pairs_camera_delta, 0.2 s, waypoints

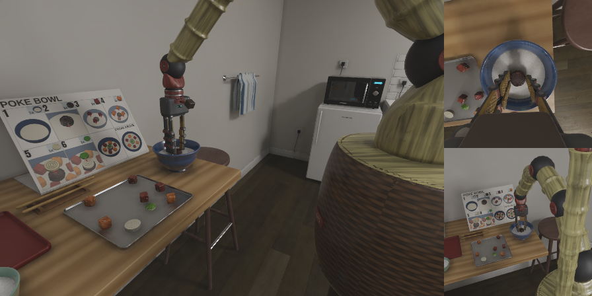R -168 -6 834, -3 94 34, 62 -26 74, 39. Base. Camera 1242, 2 -94 -35

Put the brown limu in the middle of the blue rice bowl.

position x=+0 y=+1 z=+1 rotation rx=+0.1 ry=-0.1 rz=-0.3 grip=+11 | base forward=+1 left=+0 turn_left=+0.0
